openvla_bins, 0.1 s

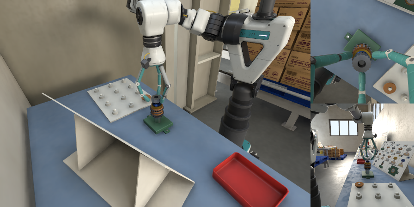R 3 -23 654, 6 82 56, -68 -38 62, 46, tips 0 -30 199, 26 15 199, -26 14 199. Base. Camera 490, -6 -82 -57

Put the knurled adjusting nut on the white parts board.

128 127 128 128 124 126 54 128 130 128 124 126 128 131 126 128 128 128 128
